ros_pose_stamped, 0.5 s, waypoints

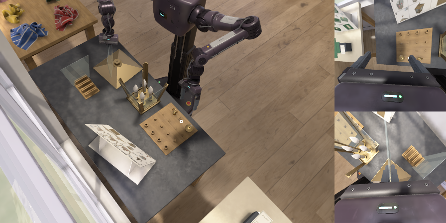R 475 -180 358, 28 19 -94, 63 -78 3, 3. L 450 424 398, 41 22 -88, -27 -90 -35, 110. Base. Camera 1183 762 1725, -40 -26 -88, -64 77 7
right_pose: {position: {x: 0.4748, y: -0.1797, z: 0.3584}, orientation: {x: -0.928, y: -0.331, z: -0.166, w: 0.045}}
right_gripper: {position: 0.0028}
left_pose: {position: {x: 0.4501, y: 0.4242, z: 0.3976}, orientation: {x: -0.956, y: 0.169, z: -0.190, w: 0.149}}
left_gripper: {position: 0.1100}
base: {forward: 0.0000, left: 0.0000, turn_left: 0.000}

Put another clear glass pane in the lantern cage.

right_pose: {position: {x: 0.3760, y: -0.0180, z: 0.3900}, orientation: {x: -0.782, y: -0.598, z: -0.153, w: 0.086}}
right_gripper: {position: 0.0000}
left_pose: {position: {x: 0.4499, y: 0.4252, z: 0.3971}, orientation: {x: -0.956, y: 0.169, z: -0.191, w: 0.149}}
base: {forward: 0.0001, left: 0.0000, turn_left: 0.000}
